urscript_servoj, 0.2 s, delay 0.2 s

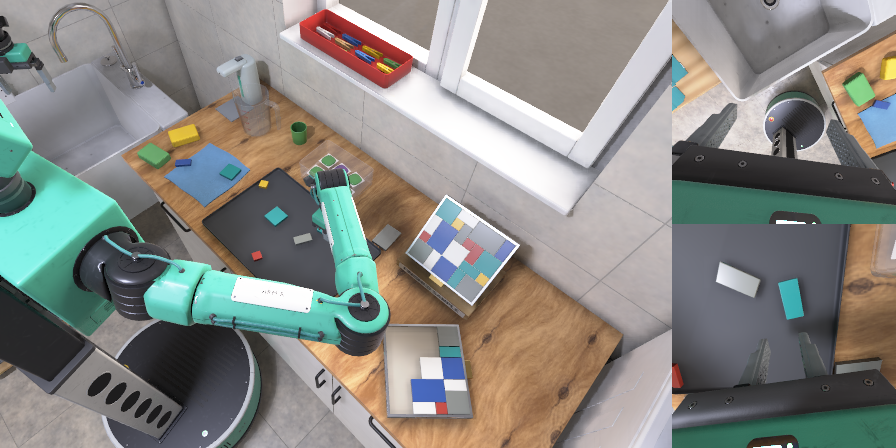R joints 74 69 -85 112 -99 83 -40, 511 -382 67, 0 0 -100, 99 -12 0, 36. L joints 106 98 -80 123 -77 113 -115, 348 507 302, 0 0 -100, 59 -80 0, 110. Torso joints 689. Base. Camera -38 -731 1065, 48 29 -83, 52 -85 0
servoj([1.2883, 1.2059, -1.4814, 1.9473, -1.7320, 1.4442, -0.7016]) # right
rq_move(173) # right
servoj([1.8510, 1.7029, -1.3916, 2.1487, -1.3384, 1.9707, -2.0152]) # left
rq_move(0) # left
set_torso([0.689])
set_base([0.000, 0.000, 0.0000])

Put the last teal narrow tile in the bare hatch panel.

servoj([1.2485, 1.0945, -1.4962, 1.8895, -1.7818, 1.4132, -0.6925]) # right
servoj([1.8519, 1.7043, -1.3908, 2.1507, -1.3376, 1.9715, -2.0148]) # left
set_base([0.000, 0.000, -0.0001])
